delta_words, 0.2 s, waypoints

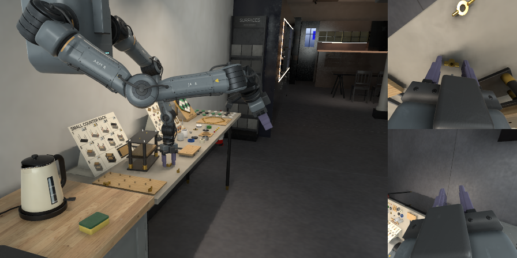R 271 275 1111, 51 81 29, 2 33 -95, 33. L -135 680 1706, 1 100 0, -84 0 -54, 50. Base. Camera 690, 0 26 96, 100 -2 0

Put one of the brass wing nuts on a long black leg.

R close 1 L right 0 close 40
